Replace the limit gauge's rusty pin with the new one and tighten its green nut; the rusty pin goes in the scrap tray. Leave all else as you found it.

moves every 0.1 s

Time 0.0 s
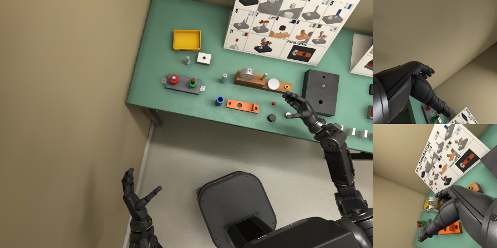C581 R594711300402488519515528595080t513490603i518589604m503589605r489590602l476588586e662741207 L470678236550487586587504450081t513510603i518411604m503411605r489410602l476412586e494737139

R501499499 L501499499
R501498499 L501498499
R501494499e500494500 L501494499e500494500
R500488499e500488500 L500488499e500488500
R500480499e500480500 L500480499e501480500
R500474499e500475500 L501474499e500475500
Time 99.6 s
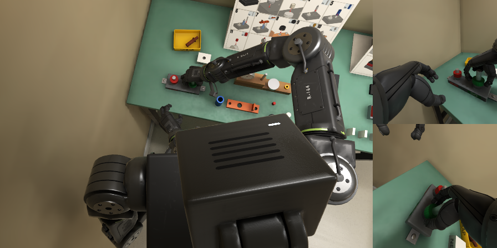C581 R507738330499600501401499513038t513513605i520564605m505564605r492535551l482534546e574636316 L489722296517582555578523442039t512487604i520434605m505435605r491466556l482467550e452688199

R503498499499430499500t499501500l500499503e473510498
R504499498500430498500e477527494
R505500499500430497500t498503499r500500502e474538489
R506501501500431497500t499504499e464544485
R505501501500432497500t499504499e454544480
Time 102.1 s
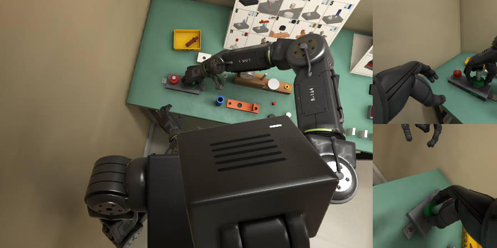C581 R508738330501600500400501498028t513519605i520560605m505561605r492534550l482533545e579643314 L490722296517582555578523442039t512487604i520434605m505435605r491466556l482467550e452688199

R499498499499530502500t499512497i499495499m500493498r500500498l500501498e474465509
R499498500500528501500t500512497i499496499r500501498e476473506
R499498500501534500500t501514497e480483504
R500499501501546499500t503521494i499494498m500491497l500501499e490496501
R500500501501557498500t504528491i499492498m500490496r499501499e501512498
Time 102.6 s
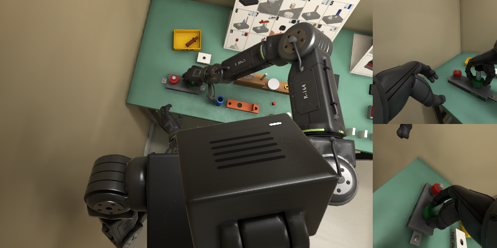C581 R507738330497600500411498545029t512516605i519557604m505558605r492535548l482534543e572634317 L490722296517582555578523442039t512487604i520434605m505435605r491466556l482467550e452688199

R500500500500564498500t504530490m500490496e512532493
R500500500499566498500l500501499e521554485
R501500500499567498500t503529491e514560481
R502500500498567498500t504528492m499491497r500501500
R502500500499567498500t504525493i499495499m499492498
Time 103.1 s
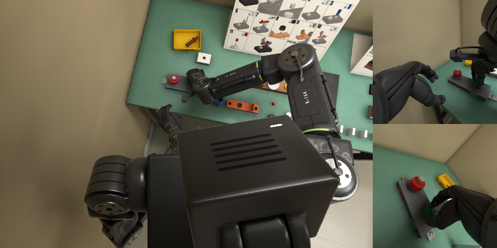C581 R507738330499600500479500598028t512517605i520557604m506559605r491536547l482535542e576651312 L489722296517582555578523442039t512487604i520434605m505435605r491466556l482467550e452688199

R501500499499555499500t503521494i500496499m499493498e477533486
R501500499500535499500t502518496i500497500m500495499
Rt502515497i500498500m500495499
Rt502517496i499496499m500494498
Rt502518496m500493498
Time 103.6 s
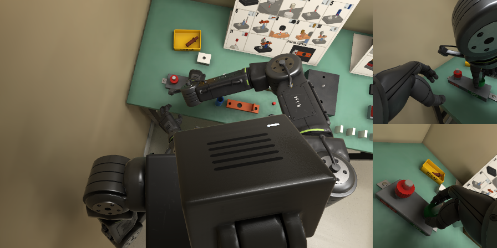C581 R507738330500600500518500598029t512518605i520559605m505560605r491536547l482535542e570659308 L489722296517582555578523442039t512487604i520434605m505435605r491466556l482467550e452688199

hold
Rt502521495i499494499m499492498
R500500499500498500500t501510498i500497500m500496499
R500500499500496500500t500499500i500500501m499500500
R501500499500482500500i500501500m500501500
R500500499500463500500t500498500i500502500m500502500
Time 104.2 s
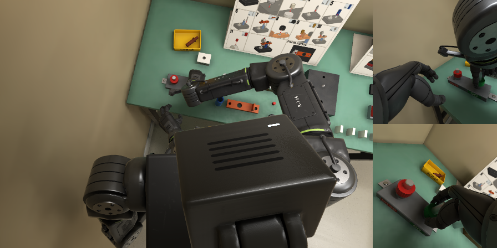C581 R507738330500600500513500599031t513516605i520560606m505560605r491536547l482535542e571658309 L489722296517582555578523442039t512487604i520434605m505435605r491466556l482467550e452688199

R501499499500446500500t500498500i500502500m501502500e534482506
R501499498500436500500t499497500i500504500m500504500
R502499497499432501500i500502500m500503500e529469509
R502499497499430501500
R502498498499430501500r500499502l500499502
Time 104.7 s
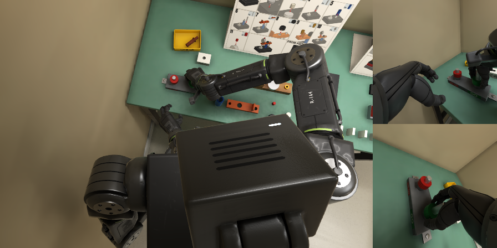C581 R507739330501600500438500579038t512512605i520563605m505564605r491536547l482535542e581649312 L489722296517582555578523442039t512487604i520434605m505435605r491466556l482467550e452688199

R501498498500430501500t500501500i500501500
R501498499500430501500r500498505l501498505
R501497499500430501500r500500504l500499503e460470510
R502497500499430500500t500501500r500500503e462488505
R503497499499430499500r500500502l500500501e472507499
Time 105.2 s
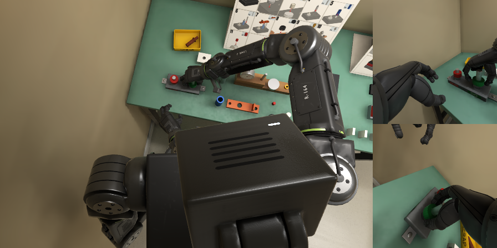C581 R506738330498600501400498496039t513512605i520564605m505565605r491535552l481533547e572636316 L489722296517582555578523442039t512487604i520434605m505435605r491466556l482467550e452688199

R504499499499430498500t500503499l501500501e475526494
R505500499500430497500r500500502e474538490
R505501500501430497500l500500501e466544485
R505501501501431497500t500503500r500500501l500500501e455544480
R505501500500444498500r500499501l500500501e456535480
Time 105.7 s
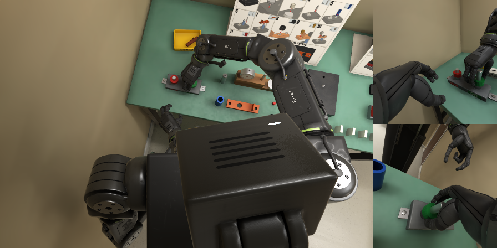C581 R507738330498600501445500416037t513514604i520564605m505565605r491535554l482533548e561649313 L489722296517582555578523442039t512487604i520434605m505435605r491466556l482467550e452688199

R504500499499465498500t500501500l500500501e468522485
Rt500499500e483511492
hold
Rl501500501
hold
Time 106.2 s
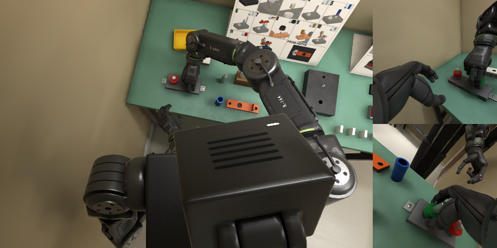C581 R508738330500600500473500404037t513515604i520564605m505565605r491534555l482533549e553654309 L489722296517582555578523442039t512487604i520434605m505435605r491466556l482467550e452688199

Rt500501500i500499500m500499500
Rt500505500i500495500m500495500
R501500498501501500500
R502500498501506500500i500495500m500495500e511502502
R502499498500512500500t500508498i499496499m500495498
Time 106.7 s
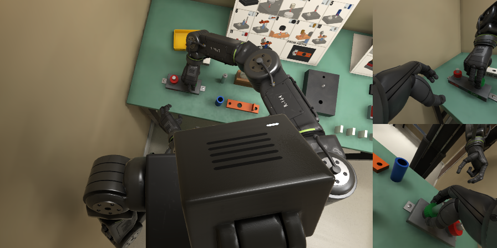C581 R508738330500600500470500405031t512517605i520560606m505562606r491534555l482533550e554654309 L489722296517582555578523442039t512487604i520434605m505435605r491466556l482467550e452688199

R502500498500526500500t502526492i498487497m499487495r500500498l500500498
R501500499500542500500t505540481i498481493m499480491
R500499498500556500500t506541480i498480493m499479491r500500497
R500499498500563501500t506540481i498479493m500478491l501500498
R500498498500567501500t506537483i497481494m500480492r500500498
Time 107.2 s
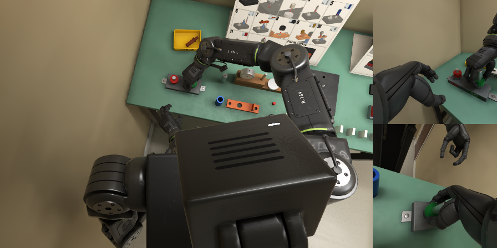C581 R508739330501600501421502439027t511520604i521558605m505561605r492534552l482533547e571652312 L489722296517582555578523442039t512487604i520434605m505435605r491466556l482467550e452688199

R499498498500568501500t506533486i497483495m500482494r500500498l501500498
R499498498500560502500t505526491i497487497m499486496r500500498l500500498
R499498498500546502500t504519495i498490498m500490497r500500498
R499499498500534502500t503514497i498493499m500493498r500500498l500500498
R499499498500526501500t503510498i498495499m501494499r500501498
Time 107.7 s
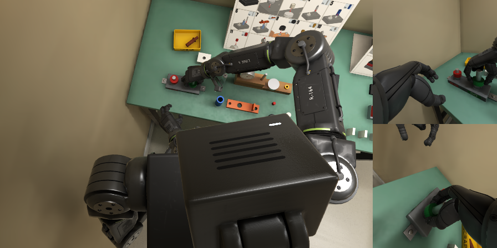C581 R507738330501600500400501504028t512518604i521558605m505560605r492534549l482533545e578640315 L489722296517582555578523442039t512487604i520434605m505435605r491466556l482467550e452688199

R499498498500523501500t503508498i498497499m501496499l500501498e476474507
R500498499500522501500t504507499i499498499m501497499l500501499e483481504
R499499500500530500500t505513497i499496499m500495498r500501499e487489502
R499499500500543499500t506521495i499493498m499492497e491497501
R499500500500555499500t506530490i498488497m499488496e502512498
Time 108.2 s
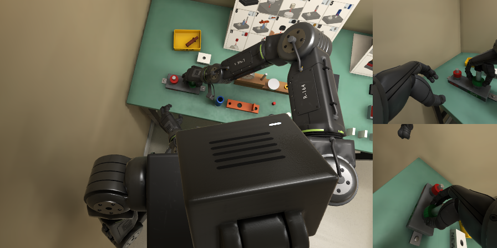C581 R507738330498600500410498544028t513516605i520557605m505558605r492535548l482534543e571633317 L490722296517582555578523442039t512487604i520434605m505435605r491466556l482467550e452688199

R500501500500562498500t504535486i499488496m499487495r500501499l500501500e514533493
R501501500500565498500m500488496e518549487
R502501501499567498500t505533488i499490497
R503501501499568498500t507530490i498492498m500489496
R503501502499568499500t509524493i498495499m499489497e479540486
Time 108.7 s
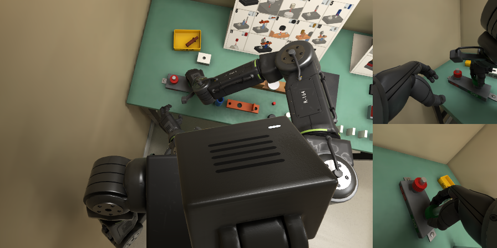C581 R506738330499600500476500597027t506518604i521556605m506560605r492536547l482535543e574648313 L489722295517582555578523442039t512487604i520434605m505435605r491466556l482467550e452688199

R503501501500557499500t512518496i498498500m498491498l500500499
R501500500500538499500t513514497m499494498
Rt510511498i499497499m499495498
Rt505508499i499498499m500497499l500500501
Rt506511499i499496499m500496499r500500501
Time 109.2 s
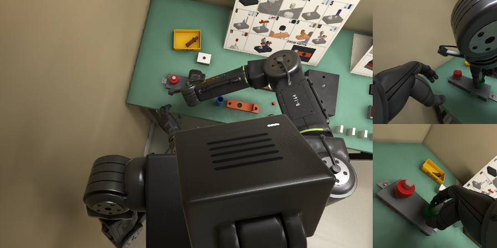C581 R507738330501600500518500598030t511517604i520559605m505560605r492536547l481535543e568656310 L489722296517582555578523442039t512487604i520434605m505435605r491466556l482467550e452688199

Rt507518496i499492498m500493498
Rt507528492i498488497m499489497
R500500499500499500500t504514497i499494498m500495498
R500499499500496500500t500499500i500501500m500501500r500500499
R501499499500485500500t500498500m500502500
R501500499500468500500t500497500i500502500m500502500
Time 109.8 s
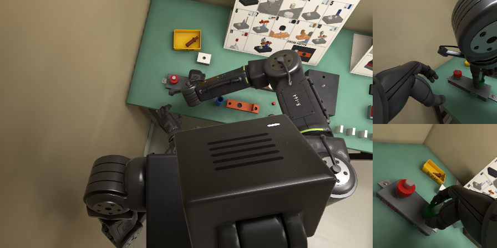C581 R507738330501600500514500599032t511516605i520560605m505561605r492536547l481535543e569656310 L489722296517582555578523442039t512487604i520434605m505435605r491466556l482467550e452688199

R501500498500453501500t500498500i500502500m500502500e536493501
R501499498500443500500t500497500i500503500m500503500
R501499498500439501500
R501498498500438501500t501499500i500502500r500500503l500500501
R501499498500438501500t501501500r500499503l501498504
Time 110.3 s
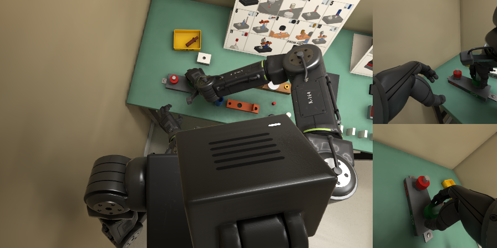C581 R507738330501600500446500584038t511513605i520563605m505564605r492536548l481535544e581650312 L489722296517582555578523442039t512487604i520434605m505435605r491466556l482467550e452688199

R502499498500437500500r500498506l500499503
R502498499500447500500l501498503
R502498499499465500500r500500503l501499503
Rr500500502
hold
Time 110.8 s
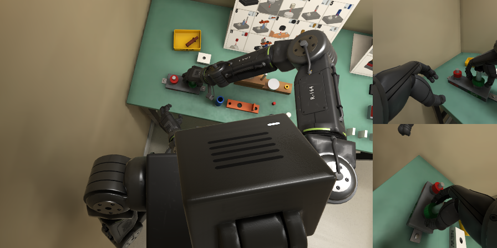C581 R508738330501600501407501537037t512514605i520564605m505564605r492534554l482533549e579640315 L489722296517582555578523442039t512487604i520434605m505435605r491466556l482467550e452688199

Rr500500502l500500501
hold
hold
R499499499500501501500t500505500i500495500m500495500
R499499498500503501500
R499499498500509501500t500505500i500495500m500495500
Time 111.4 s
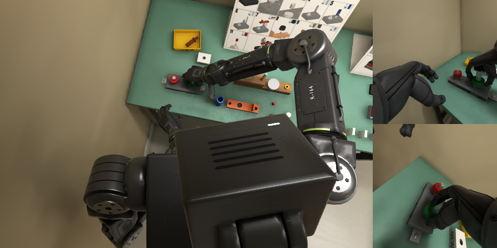C581 R508738330500600500407500536032t512517605i520561605m505562606r492534556l482533550e579639315 L489722296517582555578523442039t512487604i520434605m505435605r491466556l482467550e452688199

R499500498500516500500t501508499m500496499
R499500498500530500500t503525492i499489497m500488495r500500498l500500499
R499500499501542500500t505539482i498482494m499481491l500500498e513532488
R499499500501552500500t506539482r500500497l501500498
R500499501501556500500t509537483m499480492l501500498e497537486
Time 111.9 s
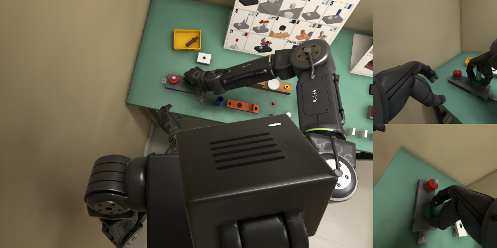C581 R507738329500600500428500570026t506520604i521557605m504560605r492534554l482533548e583648312 L489722296517582555578523442039t512487604i520434605m505435605r491466556l482467550e452688199

R500499502501558500500t513533486i497486495m500481493r500500498l501500498
R500499503501559500500t517527491i496490497m501485495r499500498l500500498e479532488
R501499502500559500500t519520495i496494499m500489497r499500498l500500498
R499498499500556500500t518515497i497495499m500494498r500500498l500500498e463518494
R496498497500541500500t516510499i498496500m500498500r500500498e466507499
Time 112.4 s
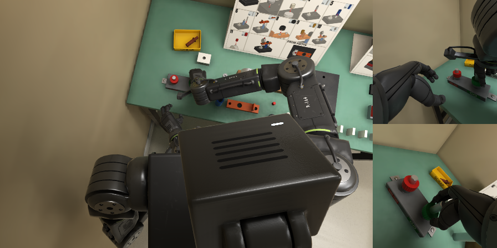C581 R509739331500600499498501600022t503521603i520558605m505554604r492534551l482533545e577661307 L490722296517582555578524442039t512487604i520434605m505435605r491466556l482467550e452688199

R493498497501524500500t514506500i499497499m500503501r500501498l500501498
Rt511505500i499497499m500502501l500501499
Rt509504500i500497499m500501500l500501500
Rt506507499i500496499m500498499r500501501l500501501
Rt505513497i500494499m500495498
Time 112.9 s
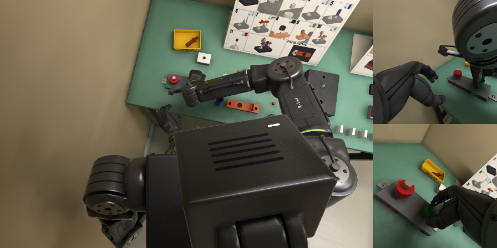C581 R507738330500600500519500598030t511517605i519560605m505560605r492535549l482534544e571661307 L489722296517582555578523442039t512487604i520434605m505435605r491466556l482467550e452688199

Rt504513498
R498499499500498500500t501504500i500498500m500499500r500500499
Rt500499500i500501500m500501500l500499499
R498498499t500498500i500502500m500502500
R499495499500500500500t500498500i500503500m500503500e498495503
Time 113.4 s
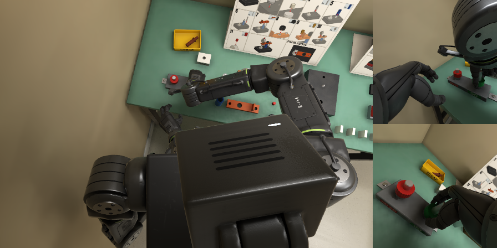C581 R507738330500600500518500598033t511516605i520561605m504561605r492535549l482534544e571661307 L489722296517582555578523442039t512487604i520434605m505435605r491466556l482467550e452688199

R499485499t500498500i500503500m500503500e495480511
R500474499t500494500i500506500m500505500r500499501l500500501e492465517
R501463498t501490500i500510500m500510500r500500502e492451521
R505458495500501501500t501490500i500510500m501510500l500500503e496447520
R513464488501503507500r500498503e513458514
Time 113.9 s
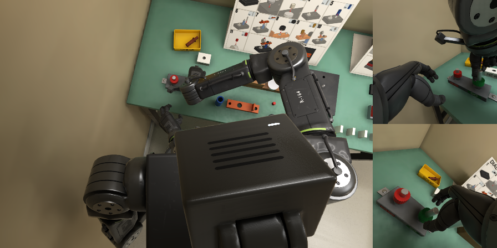C581 R507729330499600501519499598052t512507605i520571605m505571605r492535550l482533545e569648313 L489722296517582555578523442039t512487604i520434605m505435605r491466556l482467550e452688199

R522473479501505514500t501497500r500498503
R529480472501506519500r500499503l500500501
R533484468501507522500t501500500r500500502l500500501e554498493
R534485466502507523500l500500501e556501489
R533486465502507524500r500500502l500500501e556504484
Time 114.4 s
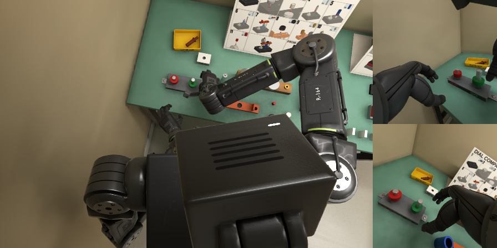C581 R516720321476597504526502597057t513504605i520574605m505574605r492533554l481533548e585642313 L489722296517582555578523442039t512487604i520434605m505435605r491466556l482467550e452688199

R532487465502507524500l501499503e561510477
R531487465502507524500e564520466
R530488468502507522500e564523459
R527490471502506519500e558522457
R519493480501504513500e540515467
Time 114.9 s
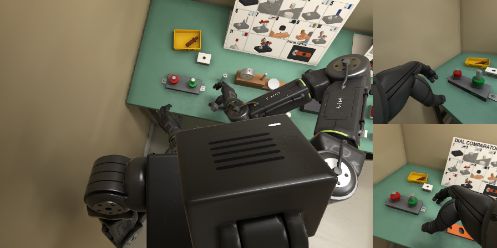C581 R527715309449586510533508594057t513504605i520574605m505574605r492533556l482532550e608649301 L489722296517582555578523442039t512487604i520434605m505435605r491466556l482467550e452688199

R510496488501502508500
hold
hold
hold
hold
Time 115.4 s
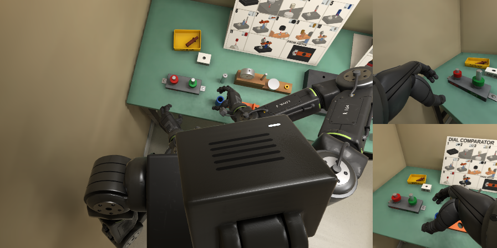C581 R530714306444582512534510593057t513504605i520574605m505574605r492533556l482532550e614651296 L489722296517582555578523442039t512487604i520434605m505435605r491466556l482467550e452688199

hold
hold
hold
hold
hold
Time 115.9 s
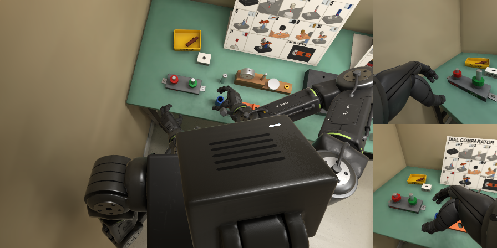C581 R530714306444582512534510593057t513504605i520574605m505574605r492533556l482532550e614651296 L489722296517582555578523442039t512487604i520434605m505435605r491466556l482467550e452688199

hold
hold
hold
hold
hold
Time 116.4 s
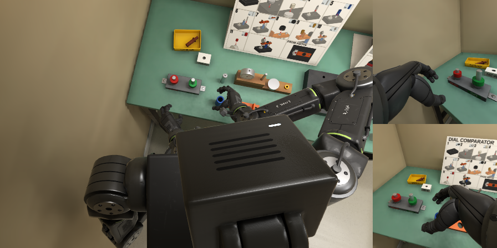C581 R530714306444582512534510593057t513504605i520574605m505574605r492533556l482532550e614651296 L489722296517582555578523442039t512487604i520434605m505435605r491466556l482467550e452688199

done
